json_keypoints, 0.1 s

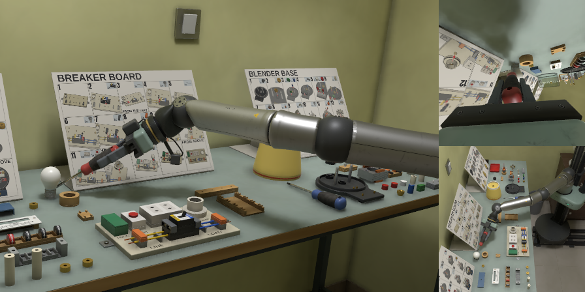R 929 -120 93, 81 19 -56, -22 98 0, 33. Camera 601 1122 500, 5 -96 -27, -99 -7 9
{"arm": {"points": [832.1, -142.1, 159.8, 935.0, -145.5, 92.8, 923.4, -94.1, 92.9]}}

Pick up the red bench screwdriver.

{"arm": {"points": [832.4, -141.6, 159.8, 931.6, -128.2, 92.8, 927.0, -108.7, 92.9]}}
